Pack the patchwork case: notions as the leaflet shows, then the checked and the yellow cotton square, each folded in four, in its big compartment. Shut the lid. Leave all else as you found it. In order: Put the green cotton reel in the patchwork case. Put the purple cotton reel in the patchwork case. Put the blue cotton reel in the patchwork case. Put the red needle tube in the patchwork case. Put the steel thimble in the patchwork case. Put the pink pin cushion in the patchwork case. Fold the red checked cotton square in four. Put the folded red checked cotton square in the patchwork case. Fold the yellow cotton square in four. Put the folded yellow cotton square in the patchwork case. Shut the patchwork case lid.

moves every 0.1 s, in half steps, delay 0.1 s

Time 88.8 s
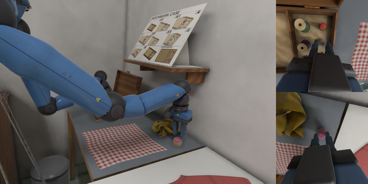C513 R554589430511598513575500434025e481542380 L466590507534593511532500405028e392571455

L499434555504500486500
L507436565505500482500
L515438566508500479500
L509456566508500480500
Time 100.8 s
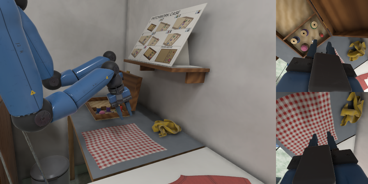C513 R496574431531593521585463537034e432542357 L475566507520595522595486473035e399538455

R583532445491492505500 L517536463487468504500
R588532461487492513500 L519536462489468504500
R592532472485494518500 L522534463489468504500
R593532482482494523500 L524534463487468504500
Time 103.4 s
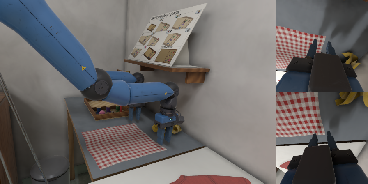C513 R535596419498600499582502558034e471522376 L501596477497600499588503547035e428522455

R497526499 L500524500
R497520499 L498518501500500500500
R500514500500500500500 L498514501
R500508500 L500508500
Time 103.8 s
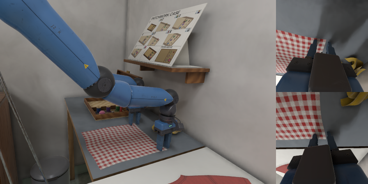C513 R535601419498600499581502559034e472520377 L501601477497600499589503546034e429520455

hold
hold
R500510500 L500510500
R500512500 L500512500
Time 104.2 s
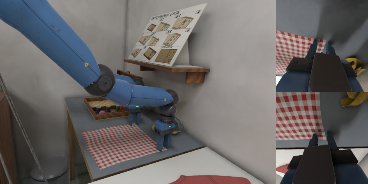C513 R535601419498600499580502559034e473520377 L501601477498600499589503546034e429520455

hold
hold
R495514497500500500466 L495512497499500503466
R489512493 L487512494
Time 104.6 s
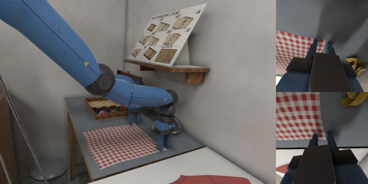C513 R535601419498600499580502559034e472520377 L501601477498600499589502546034e429520455

R484514489 L482512491
R480514485 L479512488
R489514491 L482512489
R494514496 L490512495
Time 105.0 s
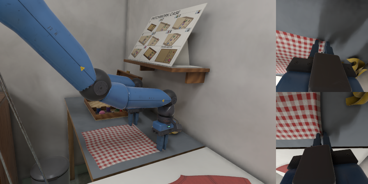C513 R532601417499600499580501559002e469524374 L498601475497600499589503546011e426524454

hold
R494514496
hold
hold
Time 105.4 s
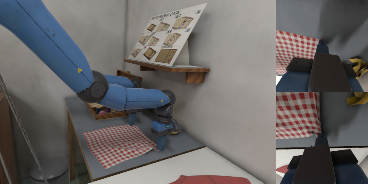C513 R532601417500600500580501560001e468525374 L497601475497600498589503546002e425524454

R496504495 L498502501
R494492496 L498490501502500499500
R494476496502500499500 L495472497503500497500
R491458497504500494500 L489456493504500492500
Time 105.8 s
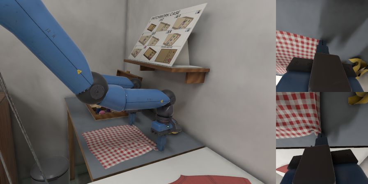C513 R531600416499600499580502559001e466527372 L497600475498600499589503546002e422527452

R480444490507500489500 L477444487508500487500
R471436482510500484500 L466436480511498484500
R461440477511500482500 L458438474511498484500
R456448474513502481500 L453446471511498482500
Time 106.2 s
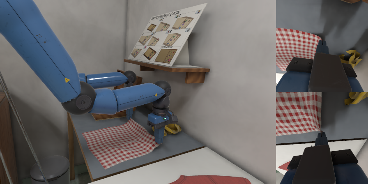C513 R527587414509599506580490559001e454536364 L492587472508599506588490547002e408536447

R450460470515502480500 L448456469512496479500
R443468468515502480500 L442464464514496479500
R438476466515502480500 L437474462514496479500
R438484464514500479500 L435484462514496479500
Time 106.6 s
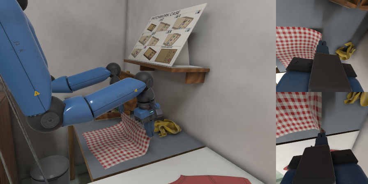C513 R515578407524596516578471556001e435543352 L480577464524596516584472547002e387543440

R438498464514500479500 L435498462514496479500
R438510464514502479500 L435510462512496479500
R440520465514502479500 L437522462512498477500
R443528468515502480500 L440528465512498477500
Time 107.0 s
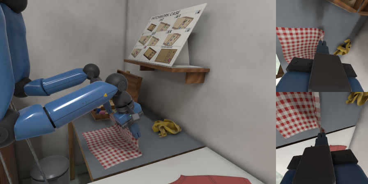C513 R501579399539589526572454551001e413544336 L466578456538589526576454546002e362544437

R448532469515502482500 L446532469512498479500
R453534471513500483500 L453536471509498482500
R458534476510500484500 L458536474508498485500
R462534479508500487500 L461536477508498487500
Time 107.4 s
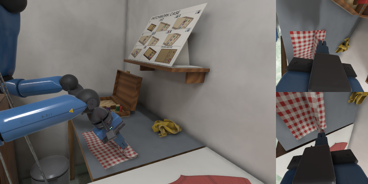C513 R490586392550580534565439545001e396538322 L454585449550580534567439542002e344540442

R464536480508500487500 L463538478508498487500
R466536480509502489500 L466536480506498487500
R474526483508500491500 L474528483503500491500
R482516491504500494500 L482518489502500493500
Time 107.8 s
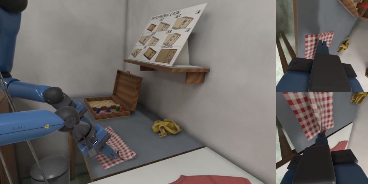C513 R482593387557572538560431540001e388533314 L446593444557572539561431540002e338538450

R492508496 L492510494
R497502499
hold
hold
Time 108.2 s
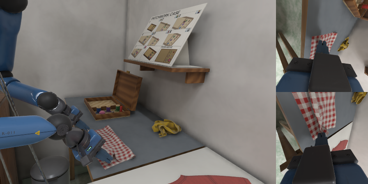C513 R480595387559571539559429540001e388533313 L444595443559571539559429539002e338537451

hold
R496500493
R489502487
R489502485
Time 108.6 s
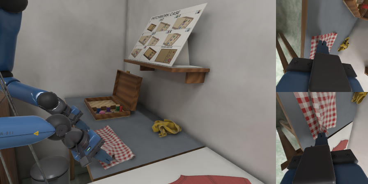C513 R479595385559571539559430540001e386532312 L444595443559571539559429539002e338537451

R490502489
hold
R499500498
hold
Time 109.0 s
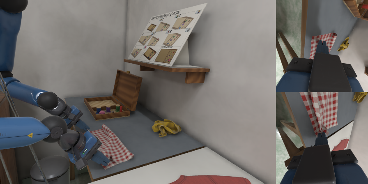C513 R478595384559571539559429540001e385531312 L444595443559571539559429539002e338537451

hold
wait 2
R500500500502500499526 L498500501502500499526
hold
L500498500500500500500
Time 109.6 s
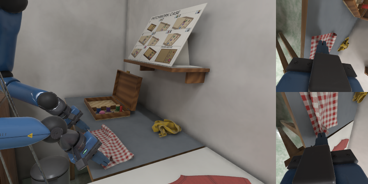C513 R478596384559571540559429539001e384531312 L444595443559570540559429539002e338537452

hold
hold
hold
R497496499 L497498499
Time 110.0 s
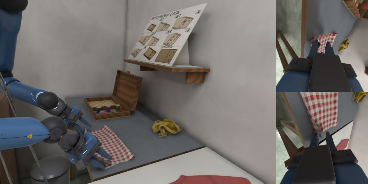C513 R478596384559570540559429539027e384531312 L444595443559571540559429539028e338537451

R487480492 L489482493497500505500
R480464483 L480466485493500511500
R482456478499506504500 L480458477494504513500
R494456475501512510500 L489458472496512514500
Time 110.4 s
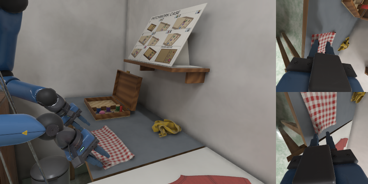C513 R475590381559571539559429539027e380527308 L441589441555575537563434541028e337537453

R517468474505520515500 L508470474499518515500
R536480476504526520500 L528484476502524518500
R545484477505526522500 L536492476502526520500
R545484477506528523500 L538494475504528518500
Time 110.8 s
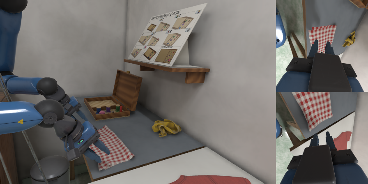C513 R479583375555577532573437526027e378530320 L444584435550582529576443530028e343539449

R543484477506528523500 L536492476504528518500
R543484477505528522500 L532492477502526518500
R543484476505528522500 L532492477501526521500
R541484478506528523500 L534492476501526523500
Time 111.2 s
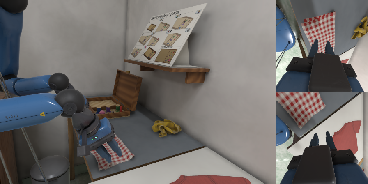C513 R489580370547585525586450506027e388537331 L452582429543588521588454511028e354543443

R542484480506528523500 L535492478501526523500
R543486477506528523500 L532492477502528525500
R543484477506528523500 L532492477499528523500
R541482478505528522500 L534494474499528521500
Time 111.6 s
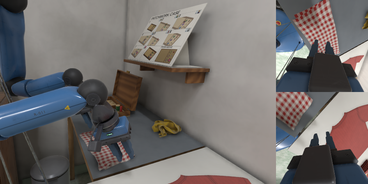C513 R499576365536591520593467484027e404543339 L459581424530594514595471491028e369544437

R539484479505528522500 L534496470501528521500
R542484480505528522500 L534500468502530518500
R542482480505528522500 L534504463501532515500
R539482479506526519500 L536508461500534513500
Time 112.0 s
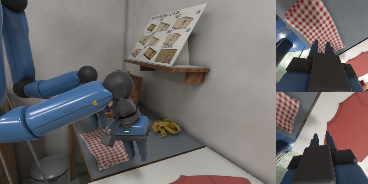C513 R508573361524595518591484463027e421544342 L467580417518598509594485469028e384543433

R534484482506524513500 L535510459499534511500
R527488487505520509500 L532510458499534509500
R516492491502512508500 L532512458499534509500
R509494495502506506500 L535512459499534509500
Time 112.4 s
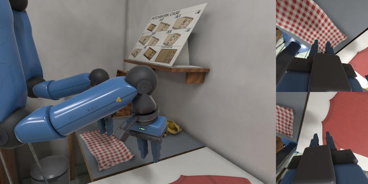C513 R515570357518597518585494447027e432544342 L475583408511599504583493445028e395541429

R506496498500502506500 L535512459499534509500
R504498499497502509500 L534512457497534509500
R502500499498502507500 L533510460497534509500
L530510463498532507500
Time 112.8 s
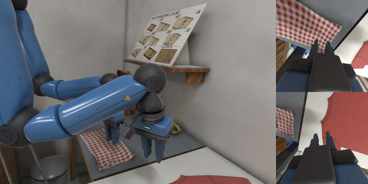C513 R516569356512598517584499445027e436543343 L483586399504600501566498425028e407536424

L524508471499524504500
L515504480499516504500
L509502489499510503500
hold
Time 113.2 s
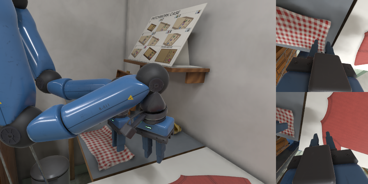C513 R516569356512598517584499445027e436543343 L488587393500600500553500415028e413532421

L502500499
hold
hold
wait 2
L497514499503494501511
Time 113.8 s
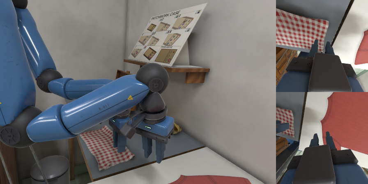C513 R516569356512598517584499445027e436543343 L488588393500600500552500415028e413532421

L496530499505488503500
L498540501503488501500
L498542501503490501500
L498538501
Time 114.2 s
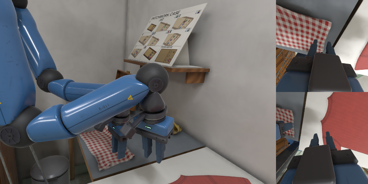C513 R516569356512598517584499445027e436543343 L487596393498600503559503420039e414532420

L500530500
L498522501
L498516501
L500508500
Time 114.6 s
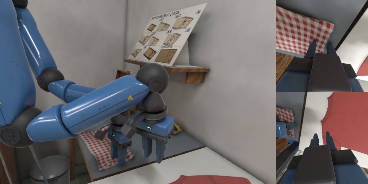C513 R516569356512598517584499445027e436543343 L487601393498600503560503420038e415531420

L500506500
hold
hold
L496506506500500500462
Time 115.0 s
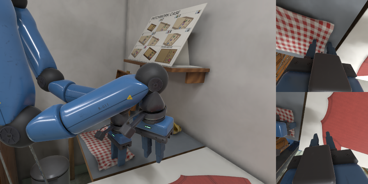C513 R516569356512598517584499445027e436543343 L487601393498600503560503420039e415531420

L491506511
L487506517
L485506518
L486506515
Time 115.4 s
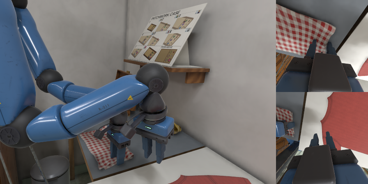C513 R516569356512598517584499445027e436543343 L486601395498600503560503420026e412533422

L492506509
hold
hold
hold
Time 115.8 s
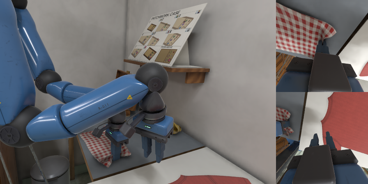C513 R516569356512598517584499445027e436543343 L485601396498600503560503420003e411533422

hold
L498496501
L497484503497500499500
L496464506494500496500
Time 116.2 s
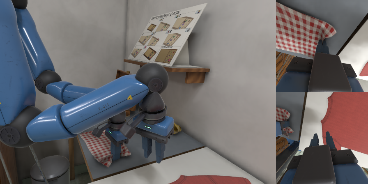C513 R516569356512598517584499445027e436543343 L484599397499600502560502420003e410534423

L492450513489500493500
L483440525484502489500
L476438537481502487500
L473446545480500485500
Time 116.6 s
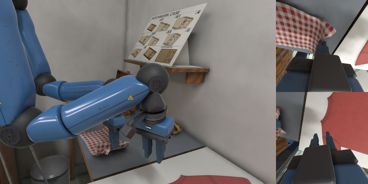C513 R516569356512598517584499445027e436543343 L481587402507599491559488420003e400539429

L469456552479500486500
L466464557478500484500
L465474560478500484500
L462486563476502485500
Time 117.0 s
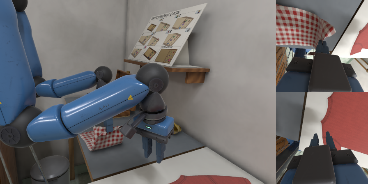C513 R516569356512598517584499445027e436543343 L474579414519595474556468424003e385543436

L462498563475502483500
L463512561477500482500
L464522558478500484500
L466530555480500485500
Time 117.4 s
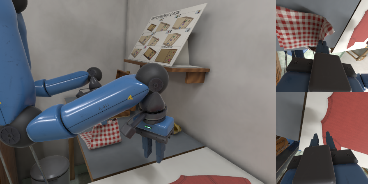C513 R516569356512598517584499445027e436543343 L465580428530585457550448431003e370544437

R500500500 L469534552482500485500
L473534547483500487500
L476534542484500490500
L476534537487500492500
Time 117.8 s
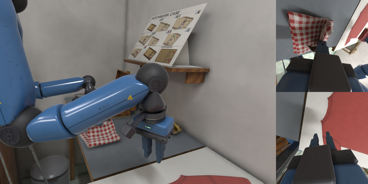C513 R516569356512598517584499445027e436543343 L459588439539575446544434439003e365544434

L478534535489500491500
L483526526491500492500
L489516518494500496500
L495508510497500497500
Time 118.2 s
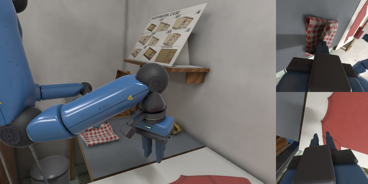C513 R516569357512598517584499445027e436543343 L455594445543569441539427444003e365544433

hold
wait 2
L499500498500500500528
hold
L500498500
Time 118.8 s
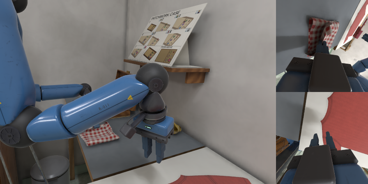C513 R516569356512598517584499445027e436543343 L455594445543568441539427444003e365544433

hold
hold
L500500500
L499498503
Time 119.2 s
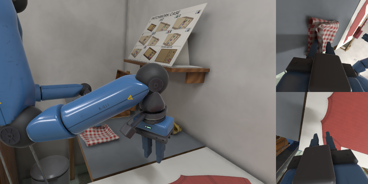C513 R516569356512598517584499445027e436543343 L455594445543568441539427444031e365544433

L491482511
L484466522501500502500
L483458525502496506500
L492458520505490509500
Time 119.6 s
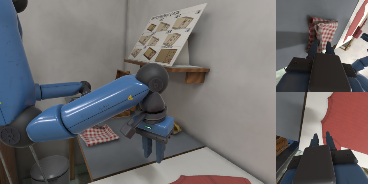C513 R516569356512598517584499445027e436543343 L453589449543569441540427444031e365544433

L511476503511484515500
L531494486513480521500
L537500479514478523500
L537502479516478524500
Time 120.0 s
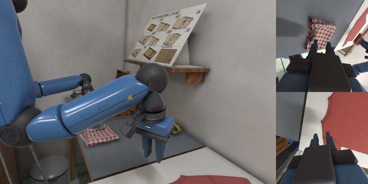C513 R516569356512598517584499445027e436543343 L456585448540579453556438445031e365544434

L537502479516478524500
L537500479516476522500
L537500479516476522500
L537500477516476524500
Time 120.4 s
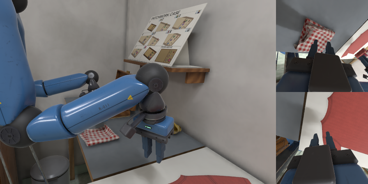C513 R516569357512598517584499445027e436543343 L465585443531590470575457450031e372544438

L535500478516476524500
L535500478514478523500
L535500478514478523500
L535498478516476522500
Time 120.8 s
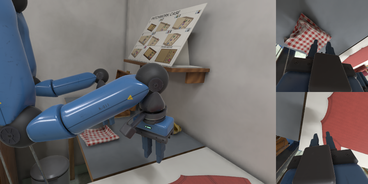C513 R516569356512598517584499445027e436543343 L473585438518597486590478461031e386543438

L531498479516478522500
L527498481513482519500
L518498486509488514500
L510498492505492509500
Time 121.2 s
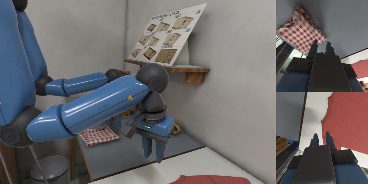C513 R516569356512598517584499445027e436543343 L480585434504600498597496475031e400540436

L505498496
L503498497501498502500
hold
hold
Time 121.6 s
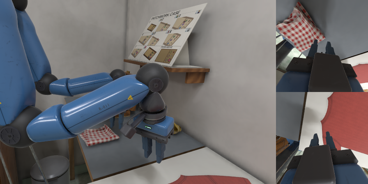C513 R516569357512598517584499445027e436543343 L481585433500600500597500478031e402539436

hold
hold
hold
L496522501501500504525
L495544504502498506500
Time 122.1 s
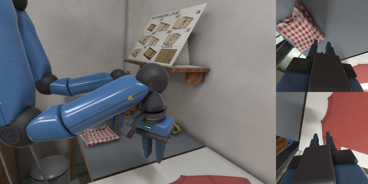C513 R516569356512598517584499445027e436543343 L481587433499600501597501478031e402539436

L497548503501498504500
L499546503501500502500
L498540501
L500532500500500500500
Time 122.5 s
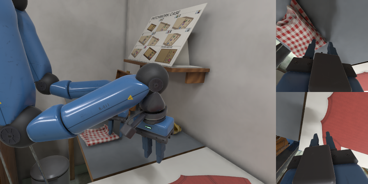C513 R516569356512598517584499445027e436543343 L480597434497600501598504478056e402539436

L500526500
L500518500
hold
hold
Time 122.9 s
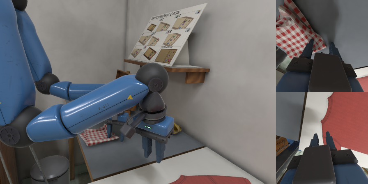C513 R516569356512598517584499445027e436543343 L480601434497600501598503478056e403539436

hold
L488506502500500500460
L478506505500500500460
L470506506501500502460
